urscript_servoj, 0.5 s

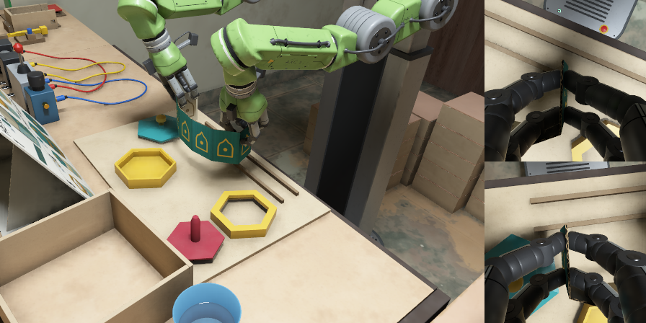R joints -6 4 67 23 124 155 38, 478 -118 132, -37 12 -92, 11 99 8, 0, tips 18 -4 145, 18 7 146, -18 6 146, -18 -5 145. L joints -7 -5 66 39 126 160 53, 453 90 130, -33 -21 -92, -38 92 -8, 0, tips 19 3 145, 18 -8 146, -18 -7 145, -18 4 145. Torso joints 757. Base. Camera 986 700 634, -53 -61 -58, -78 62 7
servoj([-0.1011, 0.0759, 1.1684, 0.4075, 2.1646, 2.7021, 0.6630]) # right
rq_move(255) # right
set_thumb([0.018, -0.004, 0.145]) # right
set_index([0.018, 0.007, 0.146]) # right
set_middle([-0.018, 0.006, 0.146]) # right
set_ring([-0.018, -0.005, 0.145]) # right
servoj([-0.1199, -0.0920, 1.1526, 0.6849, 2.1957, 2.7887, 0.9252]) # left
rq_move(255) # left
set_thumb([0.019, 0.003, 0.145]) # left
set_index([0.018, -0.008, 0.146]) # left
set_middle([-0.018, -0.007, 0.145]) # left
set_ring([-0.018, 0.004, 0.145]) # left
set_torso([0.757])
set_base([0.000, 0.000, 0.0000])

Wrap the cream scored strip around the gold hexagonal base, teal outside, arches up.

servoj([-0.0485, 0.5174, 0.7799, 0.3747, 2.3423, 2.6157, 0.9231]) # right
set_thumb([0.018, 0.022, 0.126]) # right
set_index([0.018, -0.033, 0.115]) # right
set_middle([-0.018, -0.033, 0.115]) # right
set_ring([-0.018, 0.033, 0.115]) # right
servoj([-0.1702, 0.1050, 0.7905, 1.0650, 2.5427, 2.5637, 1.8704]) # left
set_thumb([0.019, -0.024, 0.127]) # left
set_index([0.018, 0.033, 0.114]) # left
set_middle([-0.018, 0.032, 0.115]) # left
set_ring([-0.018, -0.034, 0.116]) # left
